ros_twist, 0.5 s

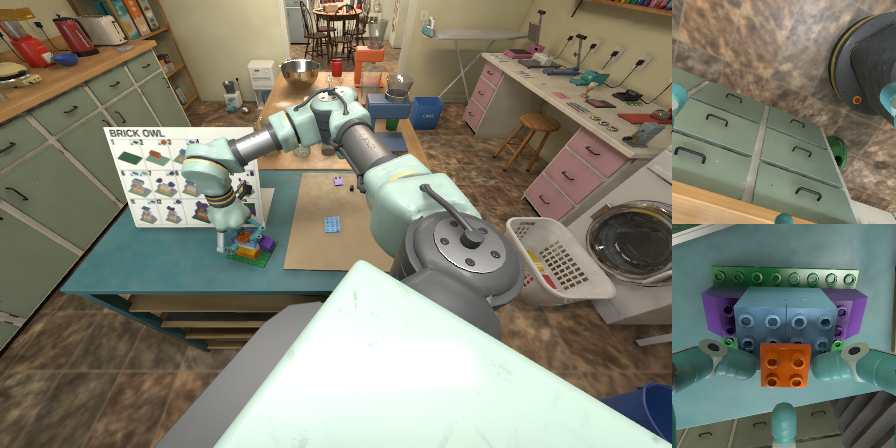R 492 -200 929, -3 6 -100, -99 15 4, 40, tips 0 -29 133, 24 15 132, -22 13 131. L 358 429 1095, 0 0 -100, 0 -100 0, 142, tips 0 82 147, 71 -41 147, -71 -41 147. Base. Head -54 50. Camera 71 -61 1437, 38 -52 -77, -81 -59 0

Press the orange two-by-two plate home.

right_twist: {linear: {x: 0.003, y: -0.018, z: 0.011}, angular: {x: -0.12, y: -0.06, z: -0.06}}
right_gripper: {position: 0.041}
right_thumb: {thumb_x: 0.000, thumb_y: 0.003, thumb_z: -0.001}
right_index: {index_x: 0.001, index_y: -0.003, index_z: 0.000}
right_middle: {middle_x: -0.005, middle_y: 0.003, middle_z: 0.002}
left_twist: {linear: {x: 0.000, y: 0.000, z: 0.000}, angular: {x: 0.00, y: 0.00, z: 0.00}}
left_gripper: {position: 0.142}
left_thumb: {thumb_x: 0.000, thumb_y: 0.000, thumb_z: 0.000}
left_index: {index_x: 0.000, index_y: 0.000, index_z: 0.000}
left_middle: {middle_x: 0.000, middle_y: 0.000, middle_z: 0.000}
cmd_vel: {linear: {x: 0.000, y: 0.000}, angular: {z: 0.000}}
head: {pan: 0.00, tilt: 0.00}
